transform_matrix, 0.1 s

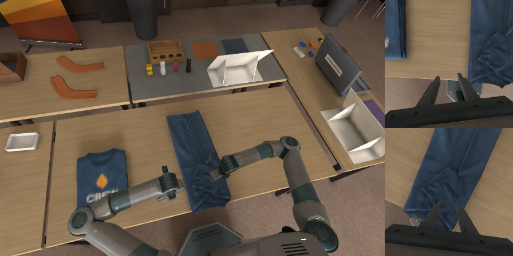R 459 -44 110, 7 4 -100, 28 -96 -2, 47. L 407 234 167, 0 1 -100, 18 -98 -1, 55. Base. Camera 188 254 1253, 47 -19 -86, -26 -96 7
right matrix: 0.956 0.285 0.067 0.459 0.283 -0.958 0.037 -0.044 0.074 -0.016 -0.997 0.110; gripper: 0.047
left matrix: 0.985 0.175 0.001 0.407 0.175 -0.985 0.009 0.234 0.002 -0.009 -1.000 0.167; gripper: 0.055
base: 0.000 0.000 0.000

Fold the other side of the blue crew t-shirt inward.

right matrix: 0.984 0.174 0.037 0.429 0.174 -0.985 0.013 -0.064 0.039 -0.006 -0.999 0.106
left matrix: 0.994 0.106 0.000 0.402 0.106 -0.994 -0.004 0.173 -0.001 0.004 -1.000 0.138; gripper: 0.049
